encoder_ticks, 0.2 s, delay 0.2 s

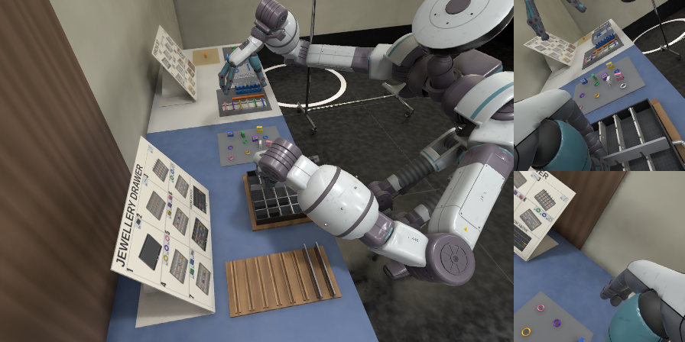R joints 114 52 -44 111 -115 103 -136, 746 -274 234, 0 0 -100, 100 0 0, 119, tips 21 -14 152, 30 130 154, 6 130 155. L joints 101 35 -47 93 94 -83 -35, 776 74 66, 2 -9 -100, -9 99 -9, 0, tips 21 -50 153, 25 -68 154, 9 -56 78. Torso joints 280. Base. Camera 966 719 742, -17 -71 -68, -96 28 -5
3340,2639,1552,3308,734,3215,499,119,21,-14,152,30,130,154,6,130,155,3199,2449,1518,3109,3117,1099,1647,0,21,-50,153,25,-68,154,9,-56,78,280,0,0,2048

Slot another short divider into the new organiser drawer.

3340,2639,1552,3308,734,3215,499,119,21,-13,152,30,130,154,6,130,155,3199,2446,1516,3101,3122,1093,1640,0,23,-61,149,27,-57,151,9,-56,78,280,0,0,2048
